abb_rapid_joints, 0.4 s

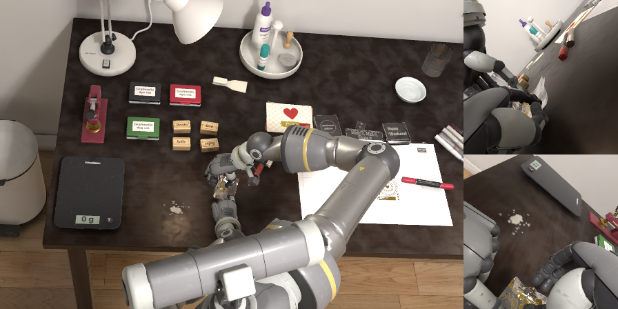R joints 107 89 -111 109 -87 33 158, 522 -391 798, -8 -5 -100, 81 58 -10, 23, tips 12 22 104, 17 57 105, 4 58 105, -11 58 102, -23 59 92. L joints 60 -18 -90 76 -14 -59 58, 464 -352 750, 30 -19 -93, -65 68 -35, 0, tips 27 -65 80, 24 -93 102, 5 -33 54, -8 -32 50, -18 -32 46. Torso joints 168. Camera -20 426 2360, 31 -48 -82, -72 -68 12
T_ROB_R: MoveAbsJ [107.0,89.0,-111.2,109.2,-87.2,33.2,158.2], vmax, fine, tool0;
T_ROB_R: g_MoveTo 22.9;
T_ROB_R: Set_thumb [12.4,22.2,104.5];
T_ROB_R: Set_index [17.4,57.4,105.3];
T_ROB_R: Set_middle [3.7,57.9,104.9];
T_ROB_R: Set_ring [-11.0,57.8,102.4];
T_ROB_R: Set_little [-22.8,59.3,92.1];
T_ROB_L: MoveAbsJ [60.1,-17.9,-90.2,75.6,-13.6,-59.4,58.5], vmax, fine, tool0;
T_ROB_L: g_MoveTo 0.0;
T_ROB_L: Set_thumb [27.3,-65.5,79.6];
T_ROB_L: Set_index [23.9,-92.7,102.0];
T_ROB_L: Set_middle [4.6,-33.4,53.6];
T_ROB_L: Set_ring [-8.4,-31.9,49.6];
T_ROB_L: Set_little [-18.4,-31.7,45.6];
Set_torso [167.5];

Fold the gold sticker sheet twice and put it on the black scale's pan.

T_ROB_R: MoveAbsJ [107.1,90.7,-109.9,105.3,-75.3,30.8,144.9], vmax, fine, tool0;
T_ROB_R: g_MoveTo 24.3;
T_ROB_R: Set_thumb [12.5,21.4,104.4];
T_ROB_R: Set_index [17.4,58.0,105.4];
T_ROB_R: Set_middle [3.7,57.4,105.0];
T_ROB_R: Set_ring [-11.0,58.4,102.3];
T_ROB_R: Set_little [-22.8,60.0,92.1];
T_ROB_L: MoveAbsJ [60.1,-18.1,-90.1,75.1,-13.2,-59.5,58.2], vmax, fine, tool0;
T_ROB_L: Set_thumb [27.3,-65.7,79.3];
T_ROB_L: Set_index [23.6,-89.1,102.9];
T_ROB_L: Set_middle [4.1,-33.3,53.5];
T_ROB_L: Set_ring [-8.4,-32.0,49.4];
T_ROB_L: Set_little [-18.5,-31.1,46.2];
